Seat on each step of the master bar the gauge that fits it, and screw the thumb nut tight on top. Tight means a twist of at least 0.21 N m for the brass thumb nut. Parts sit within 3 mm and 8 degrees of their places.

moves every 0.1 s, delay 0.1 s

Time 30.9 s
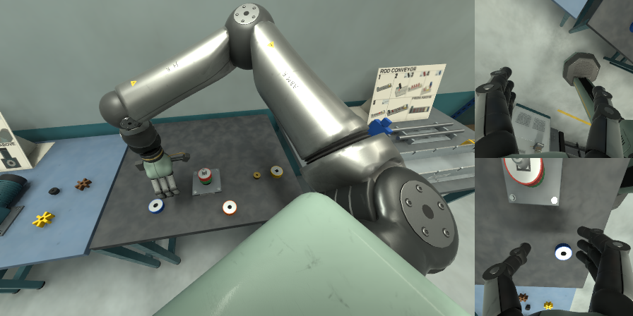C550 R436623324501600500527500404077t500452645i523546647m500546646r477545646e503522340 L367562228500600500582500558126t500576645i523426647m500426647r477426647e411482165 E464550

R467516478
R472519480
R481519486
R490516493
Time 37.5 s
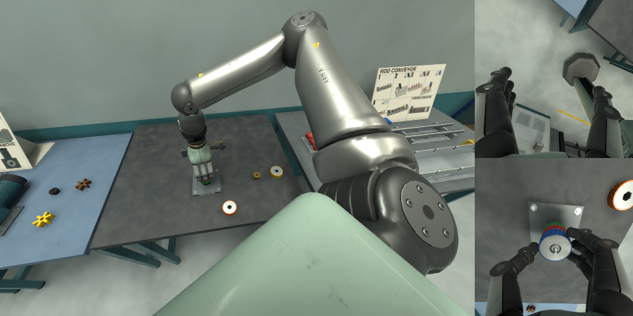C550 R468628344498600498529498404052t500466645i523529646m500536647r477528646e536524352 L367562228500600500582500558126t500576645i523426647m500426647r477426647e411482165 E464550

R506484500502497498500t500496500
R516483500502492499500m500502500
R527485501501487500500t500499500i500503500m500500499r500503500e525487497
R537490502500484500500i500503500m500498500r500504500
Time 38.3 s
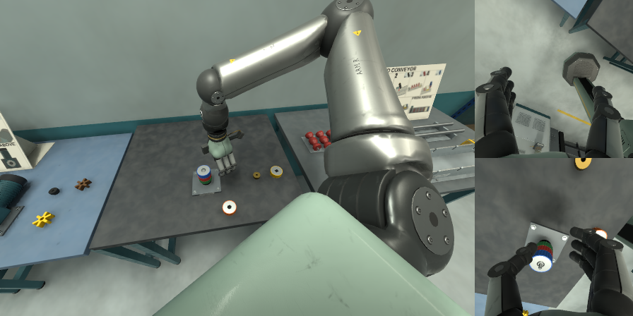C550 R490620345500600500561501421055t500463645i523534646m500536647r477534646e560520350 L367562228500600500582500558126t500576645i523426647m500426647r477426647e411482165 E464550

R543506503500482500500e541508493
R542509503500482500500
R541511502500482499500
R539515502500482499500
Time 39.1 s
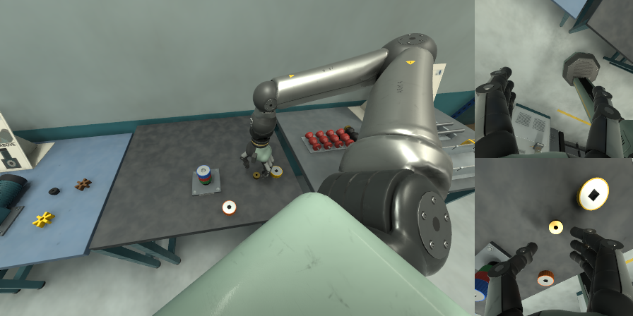C550 R521631347500600500592500461054t500463645i523534646m500535647r477535646e590534343 L367561228500600500582500558126t500576645i523426647m500426647r477426647e410482165 E464550

R501502500
hold
hold
hold
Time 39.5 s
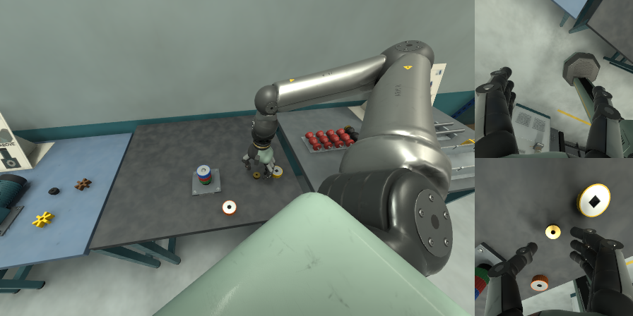C550 R522633347501600500593499464054t500463645i523534646m500535647r477535646e590534343 L367562228500600500582500558126t500576645i523426647m500426647r477426647e411482165 E464550

hold
R501506498t500503500i500497500m500496500r500497500
R501513497i500499500m500498500r500499500e499509503
R502517497t500512498i500494500m500494499r500494500e500514503
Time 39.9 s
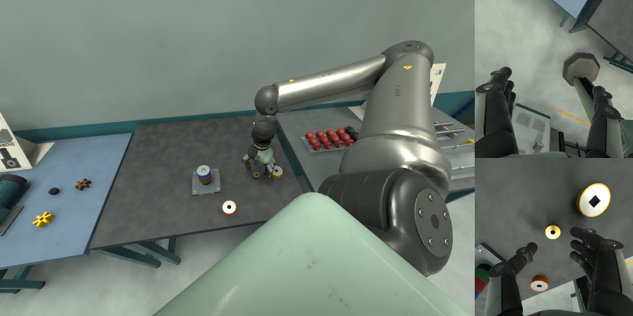C550 R522635347501600500593499464052t500464645i523534646m500534647r477534646e589536344 L367562228500600500582500558126t500576645i523426647m500426647r477426647e410482165 E464550

R502517498t500502500i500498500m500498500r500498500
R501515499t500505499i500497500m500496499r500497500
R500512499t500512498i500493499m500492499r500493499
R501507499t500502500i500497500m500497500r500497500
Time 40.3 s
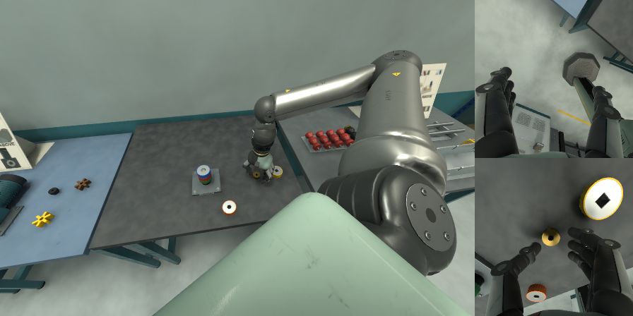C550 R522642346501600500593499463042t500470644i523531646m500530646r477531646e588540345 L367561228500600500582500558126t500576645i523426647m500426647r477426647e410482165 E464550

R500503499t500504501i500495500m500496500r500495500
Rt500496502i500494501m500495501r500494501
R501500499t500497501i500490500m500491500r500491500
Rt500502500i500499500m500499500r500499500
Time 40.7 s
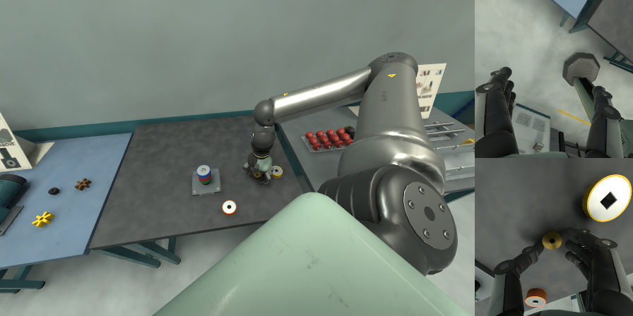C550 R522644346501600500593499463034t500474645i523525646m500525646r477525646e588540345 L367561228500600500582500558126t500576645i523426647m500426647r477426647e411482165 E464550

Rt500515496i500495498m500495498r500495498
Rt500502500i500499500m500499500r500499500
Ri500496500m500496500r500496500
R500498499i500502501m500502501
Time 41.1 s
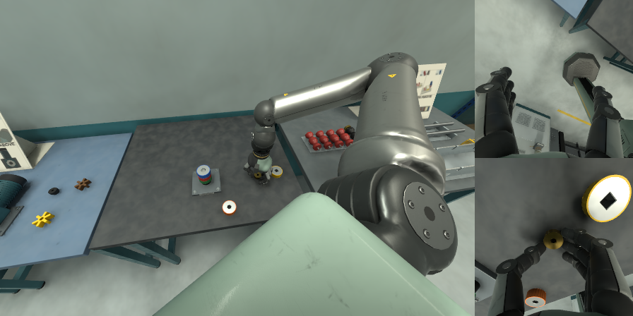C550 R522644346501600500593499463024t500478644i523520646m500520646r477520646e588540345 L367561228500600500582500558126t500576645i523426647m500426647r477426647e411482165 E464550

R499492499500496500500i500502500r500496500
R497485499500491500500t500507498i500497499m500498499r500498499
R493478499500487501500t500518494i500490497m500491497r500493498
R490473498500484500500t500528488i500484495m500485495r500489496
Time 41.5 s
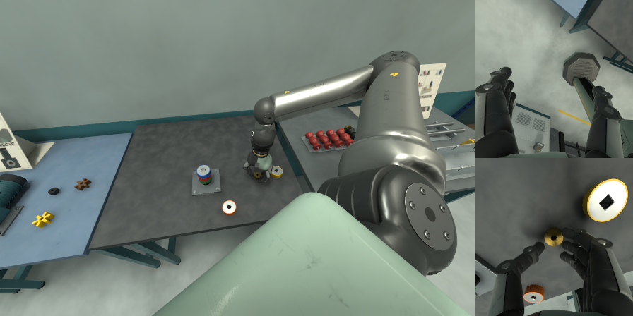C550 R521639346500600500596500472025t500477644i523520646m500520646r477516646e588538344 L367561228500600500582500558126t500576645i523426647m500426647r477426647e410482165 E464550

R486473497500483500500t500498501i500500501m500500501r500500501
R482474497500482500500t500494504i500503502m500502502
R479476497500482500500t500494504i500503502m500503502r500502502
R478479496500483500500t500509498i500495499m500495499r500495499
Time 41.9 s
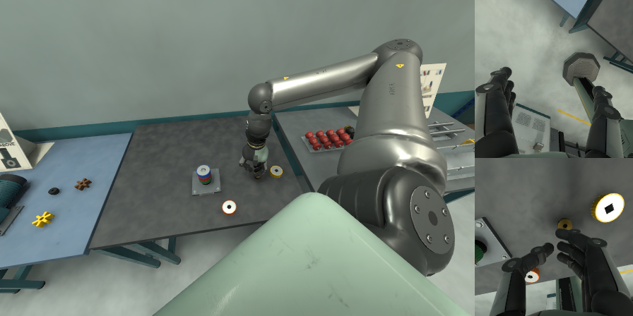C550 R514628346500600500600500498012t500486643i523515646m500515646r477514646e582532346 L367561228500600500582500558126t500576645i523426647m500426647r477426647e410482165 E464550

R475481496500482500500t500497502i500501501m500502501r500501501
R474482497500482500500t500496502m500501501r500503501
R474484497500483500500
R473485497500483500500
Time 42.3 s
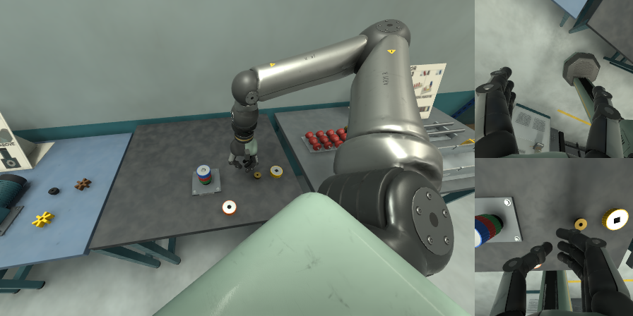C550 R503620344500600500597500525011t500486644i523514646m500515646r477514646e571525349 L367561228500600500582500558126t500576645i523426647m500426647r477426647e411482165 E464550

R472487496500483500500
R472488496500483500500
R471490496500482500500
R471492496499482501500
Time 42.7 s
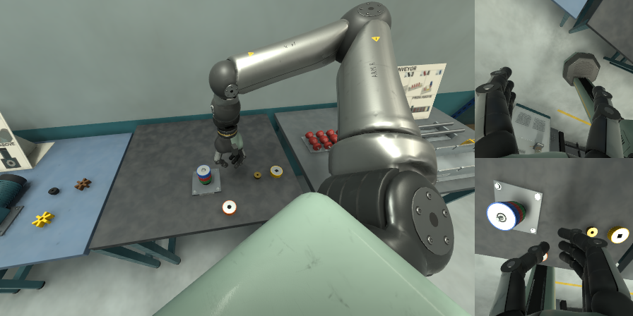C550 R491614343501600500587499550014t500484645i523515647m500515646r477515647e558520350 L367561228500600500582500558126t500576645i523426647m500426647r477426647e411482165 E464550

R470494496500483501500e470490499
R470496496500483500500e467490498
R471499496500482500500
R473503497500483501500
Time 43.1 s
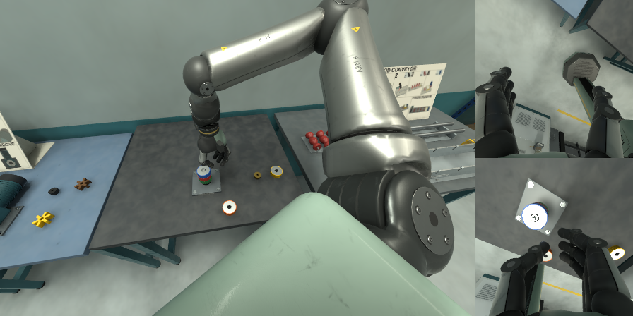C550 R477612342501600500570499571014t500483645i523515647m500515646r477515647e544516350 L367562228500600500582500558126t500576645i523426647m500426647r477426647e411482165 E464550

R481508498500487501500
R490509499500491500500
R497506499500495500500
hold
